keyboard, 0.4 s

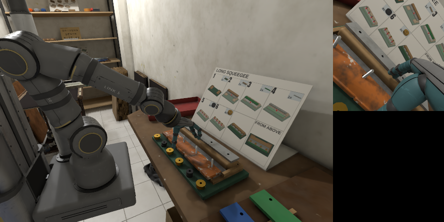R 52 354 531, 7 100 3, 89 -7 46, 81, tips 13 -11 103, 18 87 105, 3 90 105. Base. Camera 1280, -2 40 91, 100 5 0

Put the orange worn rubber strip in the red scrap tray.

> d3 f14 s1 x21 thumb 0 13 1 index 1 -13 1 middle 0 -16 0
